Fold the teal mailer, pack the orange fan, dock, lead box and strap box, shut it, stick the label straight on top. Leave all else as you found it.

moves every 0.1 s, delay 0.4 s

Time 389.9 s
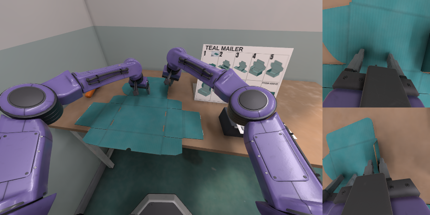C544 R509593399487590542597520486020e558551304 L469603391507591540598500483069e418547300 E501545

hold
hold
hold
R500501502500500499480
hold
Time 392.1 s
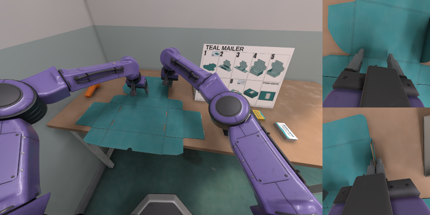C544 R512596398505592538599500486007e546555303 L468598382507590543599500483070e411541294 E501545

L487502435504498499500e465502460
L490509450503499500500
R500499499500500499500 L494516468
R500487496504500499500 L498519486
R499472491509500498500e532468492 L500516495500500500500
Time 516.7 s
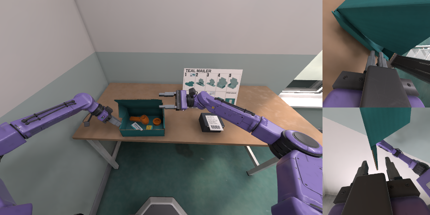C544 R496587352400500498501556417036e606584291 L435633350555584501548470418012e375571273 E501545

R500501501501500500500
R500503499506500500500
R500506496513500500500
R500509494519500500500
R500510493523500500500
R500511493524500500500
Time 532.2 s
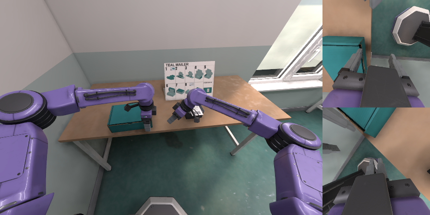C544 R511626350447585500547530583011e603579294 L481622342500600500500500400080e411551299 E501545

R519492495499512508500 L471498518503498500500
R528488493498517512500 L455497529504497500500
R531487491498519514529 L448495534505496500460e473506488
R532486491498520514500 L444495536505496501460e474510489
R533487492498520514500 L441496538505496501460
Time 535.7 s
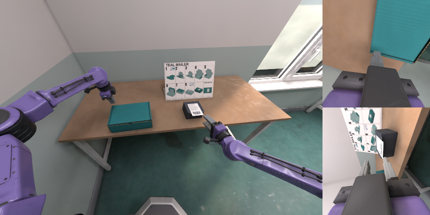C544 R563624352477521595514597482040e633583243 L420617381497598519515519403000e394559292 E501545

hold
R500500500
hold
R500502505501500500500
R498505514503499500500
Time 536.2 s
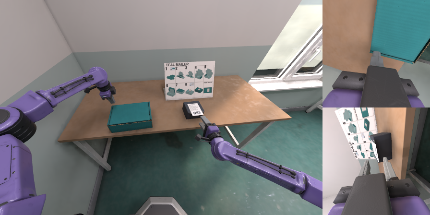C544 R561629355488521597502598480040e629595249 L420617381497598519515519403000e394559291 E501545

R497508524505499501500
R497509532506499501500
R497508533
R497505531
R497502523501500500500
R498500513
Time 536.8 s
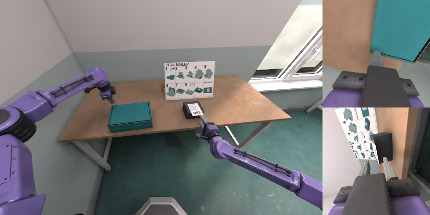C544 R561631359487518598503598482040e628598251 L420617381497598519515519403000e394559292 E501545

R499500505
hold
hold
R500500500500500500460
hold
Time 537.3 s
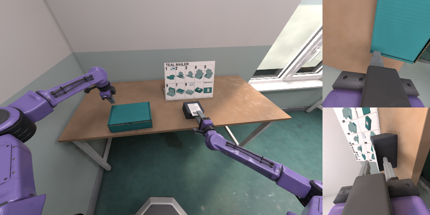C544 R559633370487514598502599486040e623605258 L420617381497598519515519403000e394559291 E501545

hold
hold
hold
hold
R501498493e502499494
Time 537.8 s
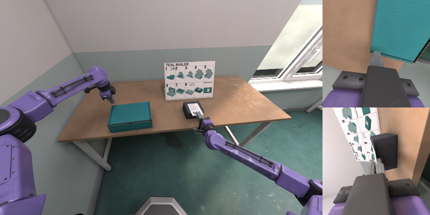C544 R559633371487514598502599487001e623605258 L420617381497598519515519403000e394559291 E501545

R502494487
R502487479498500500500
R503478475498500500500
R503474476497500499500
R503471477497500499500
R503466477496500499500
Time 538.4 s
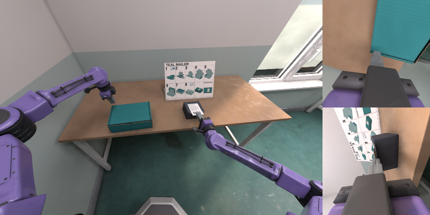C544 R559632369487514598502599486000e623605256 L420618381497598519515519403000e394559291 E501545

R500462478496500500500
R485469484497500500500
R466481493e492516517
R446492500e479540535
R435495504e468549545
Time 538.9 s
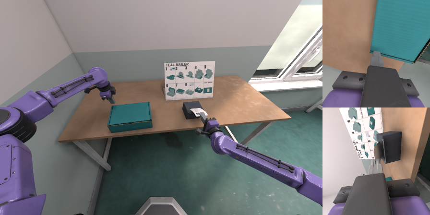C544 R561622359487518598503598483000e629594251 L420618381497598519515519403000e394560291 E501545

R429495504e459549550
R427494503500499500500e451543551
R427494502e446537550
R427494503e442530547
R427495503e438523544
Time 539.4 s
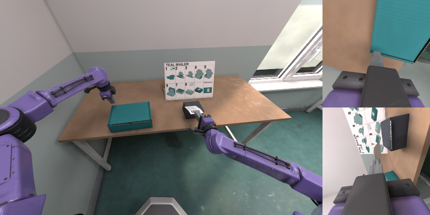C544 R547613356487520597503598480000e625599258 L420617381497598519515519403000e394559291 E501545

R427495503e435517540
R427494502500499500500e434512535
R427494503e433508530
R428494503e432503526
R428496503e432499521
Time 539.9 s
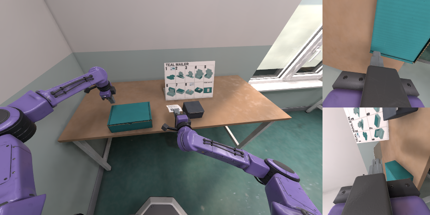C544 R516611358487520597503598480000e602615279 L420617381497598519515519403000e394559291 E501545

R428498504500499500500e433496515
R428502505e433494509
R430508508e435493503
R432513509e437492499
R442514509e446492495
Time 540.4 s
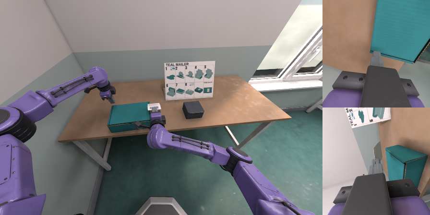C544 R486609359486521597503598480000e574618292 L420617381497598519515519403000e394559291 E501545

R453513507e457493493
R472508504
R487505502
hold
hold
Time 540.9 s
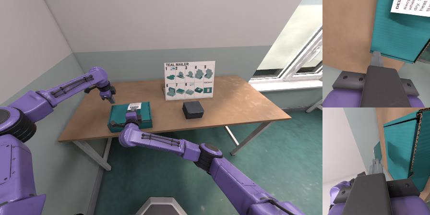C544 R456612362486520597503598480000e546614293 L420617381497598519515519403000e394559291 E501545

R501501501500499500500
hold
hold
hold
hold
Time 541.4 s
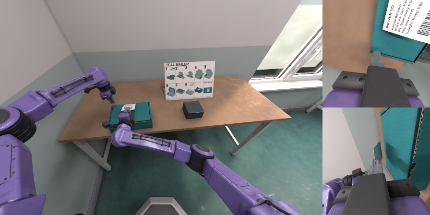C544 R449614363485520597503598480000e538613292 L420617381497598519515519403000e394559291 E501545

R500507503
R500514505
R500520505
R500520502
R500519498
R501518496
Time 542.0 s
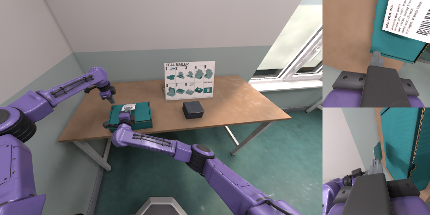C544 R449614363485520597504598480000e539613292 L420617381497598519515519403000e394559291 E501545

R501517495
R501516495e501508494
hold
R501506498
hold
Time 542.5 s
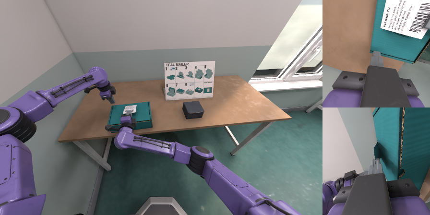C544 R449623364485520597503598480000e539615291 L420617381497598519515519403000e394559291 E501545

hold
R500500500
L502500500
L514502502
L529504505e514502510
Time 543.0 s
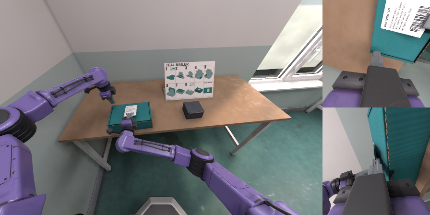C544 R449627363485520597503598480000e539618289 L420618381497598519515519403000e394560292 E501545

L545506507e523502516
L554508509e529503519
L554514509e531505519
L548520507
L534526504
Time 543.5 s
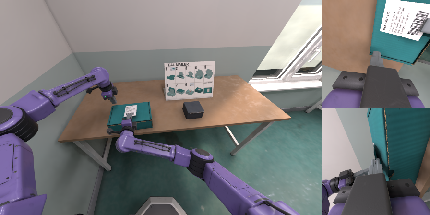C544 R449627363485520597504598480000e539618289 L423618382497598519516519403000e396559293 E501545

L521527501
L509523500
L503516500
L501510500
L500506500
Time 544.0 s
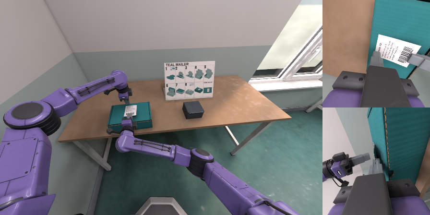C544 R449627363485520597503598480000e539617289 L443624385497598518515519403000e408562300 E501545

L500506500
hold
hold
R500500500500500500514
R500500500500500500510
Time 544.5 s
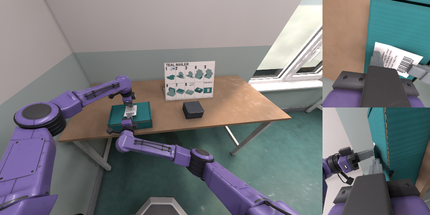C544 R449627363485520597503598480000e539617290 L446630386497598519515519403000e409564302 E501545

hold
hold
R500500499
R502499490
R504498477
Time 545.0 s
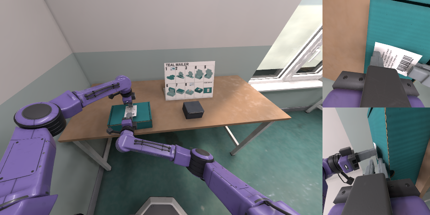C544 R449627363485520597503598480011e539617290 L446631386497598519515519403000e409564302 E501545

R506498462
R507502453e512513494
R507514456e510515490
R505526466e507516488
R502530486
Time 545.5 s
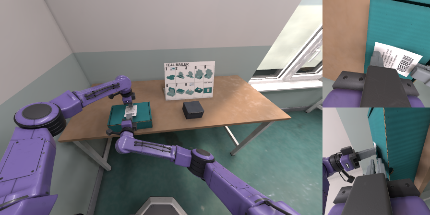C544 R450626360485520597503598480010e540618290 L446631386497598519515519403000e409564302 E501545

R499526503
R497516516
R497509520
R498503516
hold
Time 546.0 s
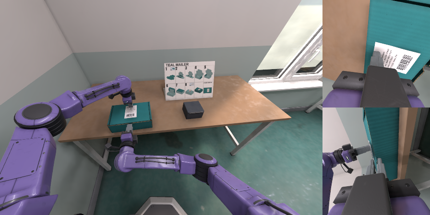C544 R452632344484520597503598480010e545624287 L446631386497598519515520403000e409564302 E501545

hold
hold
L501505491
L503506482
L504506473
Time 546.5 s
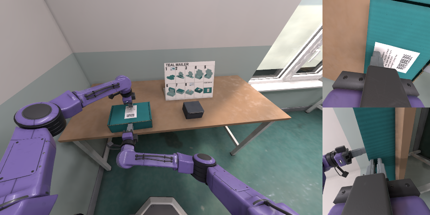C544 R451636349485520597503598480010e543623287 L446631386497598519515519403000e409564302 E501545

L504507469e479496488
R500501502 L504507467e479498488
L504507468
L505507468
L504506468
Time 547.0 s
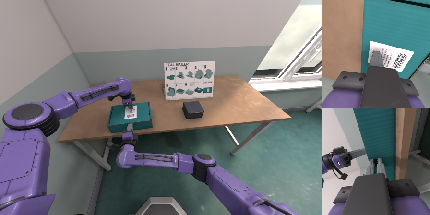C544 R451636349485520597503598480010e543623287 L447631381497598520515521403000e406562300 E501545

L504506468
L504506470
L503506478
L501506487
hold
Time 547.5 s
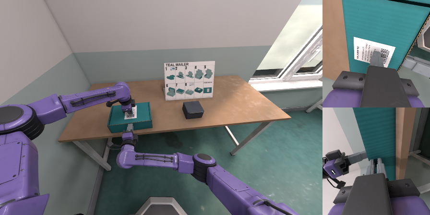C544 R451636349485520597503598480010e543623287 L448631369497598521515521403000e398560295 E501545

hold
hold
L500492496
L498478493e495493494
L489466487
R500499498 L478461481
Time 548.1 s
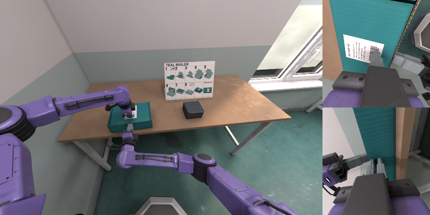C544 R451636349485520597503598480010e543623287 L449631363497598520515521403000e395558292 E501545

R503497487 L467467473
R508493476e510507497 L459473469500500500540
R522488475e524508499 L455479467499500500540
R537483482e537507502 L456482467499500500540
R550480493e548502506 L462485471499500500540
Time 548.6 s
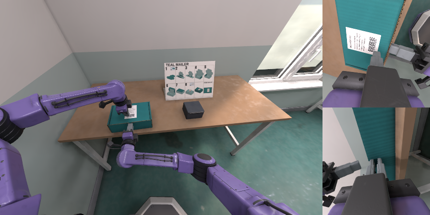C544 R451636349485520597503598480010e543623286 L445621358497598519515520403000e391555288 E501545

R556479500500501500540e553499506 L471489477499500501531
R557479504500501500540e554496504 L482493486
R555480506500501500540e552494501
R547482505500501500530e545493499
R538486504 L499500500500500500500
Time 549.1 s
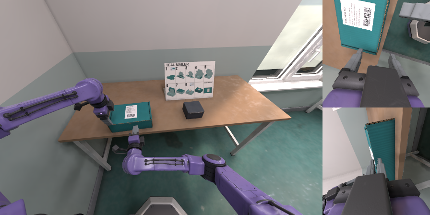C544 R464631342484521597503598480010e554625287 L428612345498598520515520403080e377556271 E501545

R523491502
hold
hold
hold
hold
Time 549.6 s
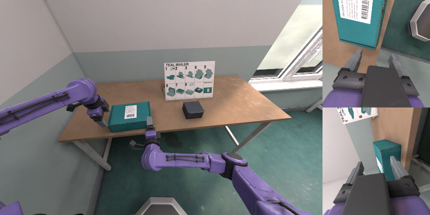C544 R483623344485521597503598479080e574623288 L425611342497598519515519403080e374557266 E501545

hold
hold
hold
hold
hold
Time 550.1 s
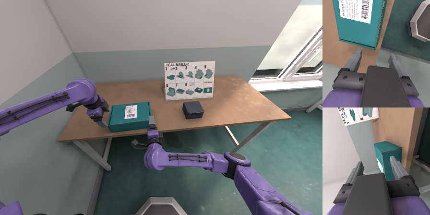C544 R485623344485521597503598479080e577622287 L425611342497598519515519403080e374558266 E501545

hold
hold
hold
hold
hold
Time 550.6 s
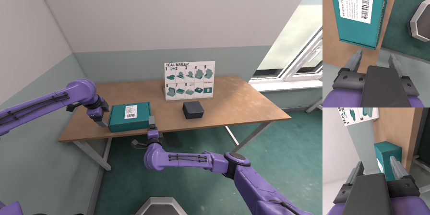C544 R485623344485521597503598479080e577622287 L425611342497598519515519403080e374558266 E501545

done
